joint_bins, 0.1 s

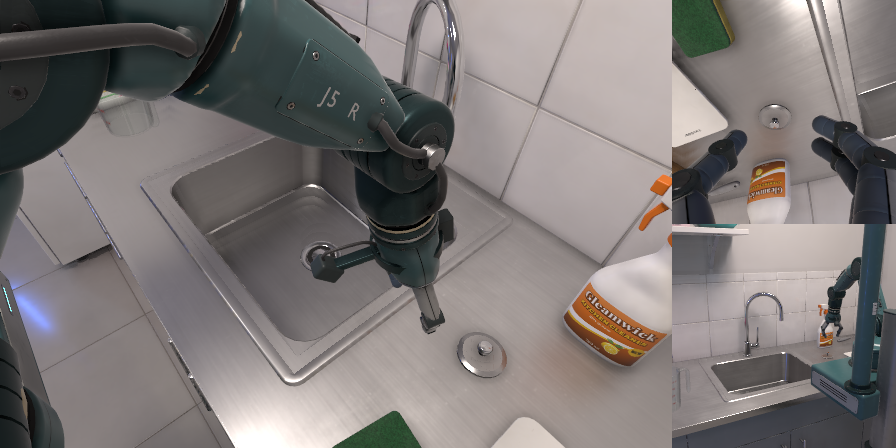R joints 56 -51 23 107 -6 37 -69, 505 -168 1076, 22 -9 -97, 37 93 0, 48, tips 0 -35 122, 10 27 123, -10 27 123. Torso joints 795. Camera 271 -313 1460, 44 53 -72, 78 -63 1

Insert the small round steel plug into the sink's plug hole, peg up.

125 136 142 115 129 127 123 93 128 128 128 128 128 128 128 128 128 128
